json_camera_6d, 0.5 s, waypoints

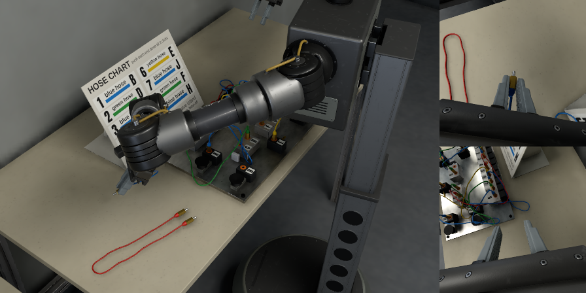R 138 -463 1997, -39 90 22, -75 -44 49, 40. L -277 117 1554, -56 71 43, -27 -65 71, 13. Base. Camera 1232, 1 -74 -67
{"right": {"position": [0.138, -0.463, 1.997], "rotation": [-0.532, -0.022, -0.846, -0.754, -0.443, 0.485], "gripper": 0.040}, "left": {"position": [-0.277, 0.117, 1.554], "rotation": [-0.784, -0.280, -0.555, -0.273, -0.647, 0.712], "gripper": 0.013}, "base": [0.000, 0.000, 0.000]}

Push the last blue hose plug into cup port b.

{"right": {"position": [0.138, -0.463, 1.997], "rotation": [-0.532, -0.022, -0.846, -0.753, -0.443, 0.485], "gripper": 0.040}, "left": {"position": [-0.142, -0.011, 1.579], "rotation": [-0.995, 0.026, -0.101, -0.092, -0.664, 0.742], "gripper": 0.000}, "base": [0.000, 0.000, 0.000]}
